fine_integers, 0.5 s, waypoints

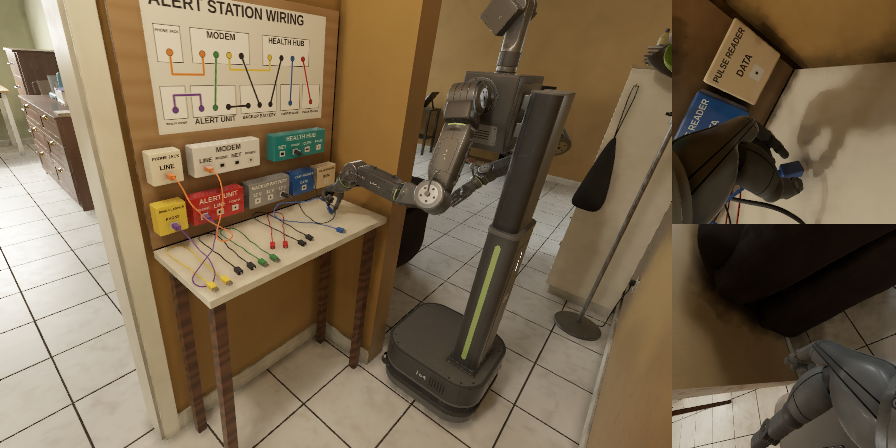R 208 -223 819, -3 94 -33, 70 -21 -68, 81, tips 13 -10 103, 18 89 104, 3 89 105, -11 90 102, -24 88 86. L 444 362 851, 7 21 -98, -96 27 -1, 17, tips 13 -19 105, 13 -60 106, 5 -37 62, -8 -34 55, -18 -33 50. Base. Camera -376 1284 1386, 58 -68 -44, -74 -67 7
20845,-22312,81850,-17810,-7553,-4965,8060,1255,-1031,10331,1773,8901,10426,332,8950,10526,-1054,8992,10217,-2366,8786,8575,44405,36204,85119,-17841,23503,1855,1666,1269,-1881,10477,1274,-5956,10553,504,-3657,6212,-800,-3368,5544,-1770,-3259,4979,0,0,0

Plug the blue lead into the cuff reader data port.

20823,-22294,81859,-17812,-7558,-4969,8060,1253,-1026,10332,1776,8898,10428,330,8947,10526,-1056,8989,10218,-2367,8783,8577,44495,36566,84606,-17848,23492,1838,0,1277,-2966,10482,1385,-4866,10566,472,-3662,6148,-801,-3369,5555,-1725,-3263,4896,-3,6,0
